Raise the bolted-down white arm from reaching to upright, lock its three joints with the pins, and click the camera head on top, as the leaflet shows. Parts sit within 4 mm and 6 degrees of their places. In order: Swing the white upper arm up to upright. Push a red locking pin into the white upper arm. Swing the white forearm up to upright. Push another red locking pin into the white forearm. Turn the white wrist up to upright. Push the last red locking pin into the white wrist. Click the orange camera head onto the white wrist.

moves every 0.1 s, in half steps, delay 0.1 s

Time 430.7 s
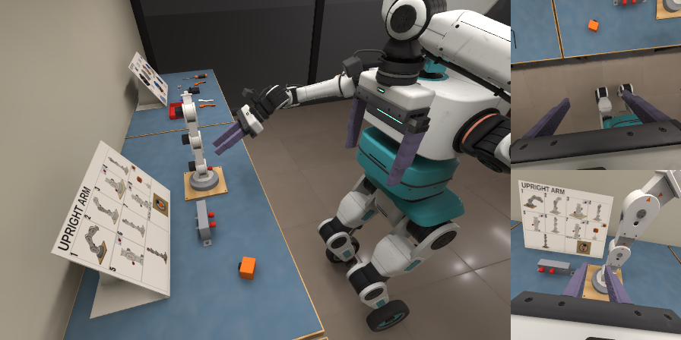C538 R466616425420557480475498597042e538605505 L563578356500600499472501596128e608533301

R514568429
R514568429498498499496e500530448
R515568427e501528444
R515568425500500500497e504532437
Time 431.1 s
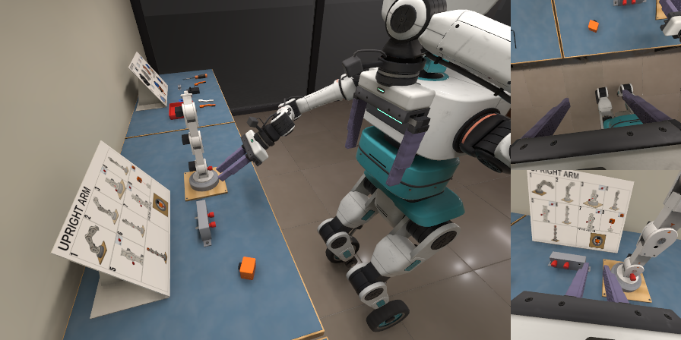C538 R469631409421557480475499597035e538612492 L564578356500600499472501596128e608533301

R516566423500500500500e507532433
R508558429e509524438
R496550441e507516446
R489534457
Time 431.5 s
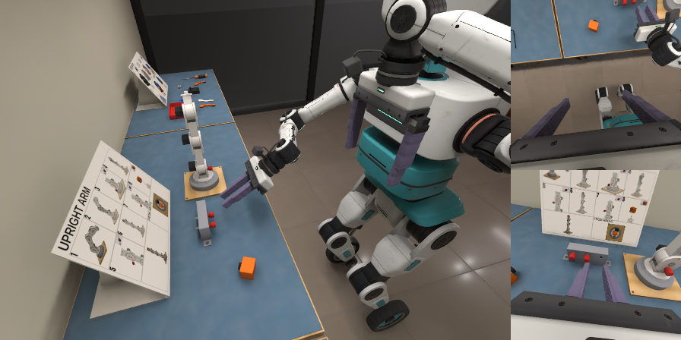C538 R472644394421558480475499597032e539617481 L564578356500600499472501596128e608533301

R486518475
R486504490
hold
hold
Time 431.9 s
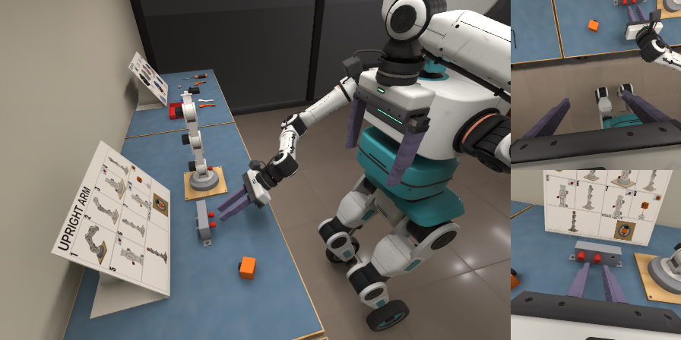C538 R469649388421557480475499597032e539618474 L564578356500600499472501596128e608533301

hold
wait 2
R500502500
hold
R500502500
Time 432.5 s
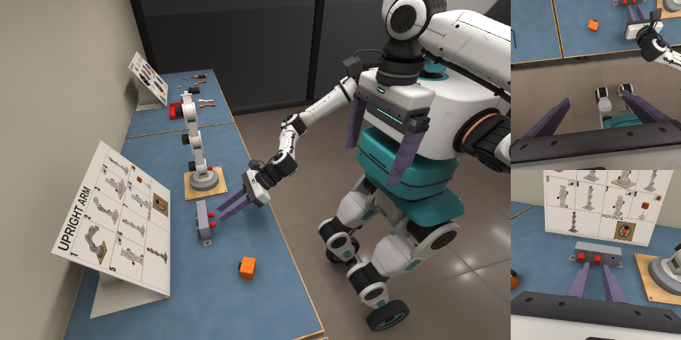C538 R469649388421557480475499597032e539618475 L564578356500600499472501596128e608533301

hold
hold
R492500498
R484502498
R474502495
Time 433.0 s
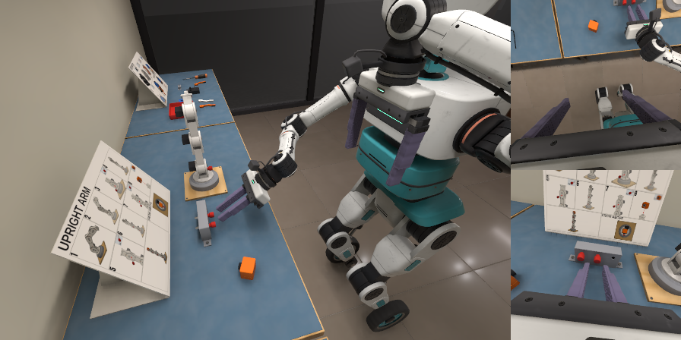C538 R468650387421557480475499597032e539618474 L564578356500600499472501596128e608533301

R471502494
R476500495
R487500496
R494500498
